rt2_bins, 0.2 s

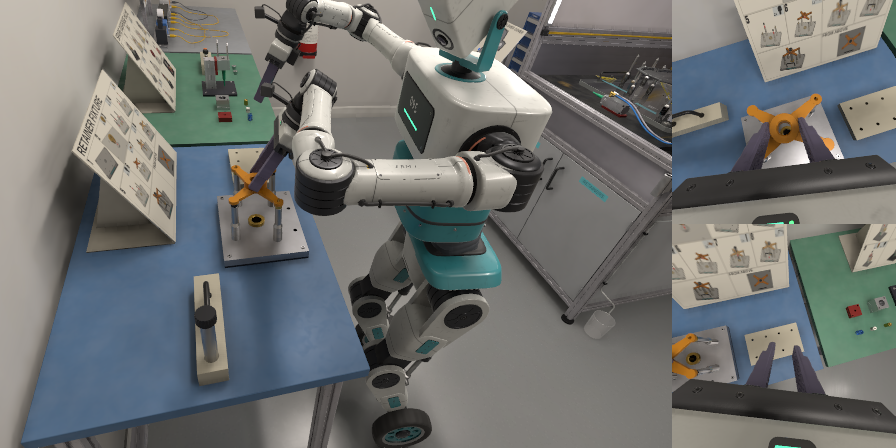R 462 -344 240, 38 -9 -92, -24 -97 0, 32. L 470 -46 162, 50 0 -87, -1 -100 0, 52. Base. Camera 446 761 709, -17 -75 -64, -99 13 11

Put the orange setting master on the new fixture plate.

0 128 128 128 128 128 128 190 128 128 128 128 128 128 121 128 128 128
